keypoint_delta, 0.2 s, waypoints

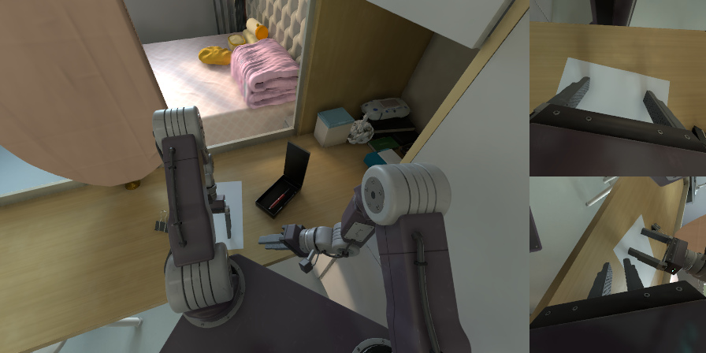R 4 689 276, -76 62 21, -59 -79 17, 24. L -184 746 326, 5 84 -54, -100 0 -9, 104. Camera 764, 0 78 62, 100 0 0

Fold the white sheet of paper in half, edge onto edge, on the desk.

R499500500 L519502492497500499506499500
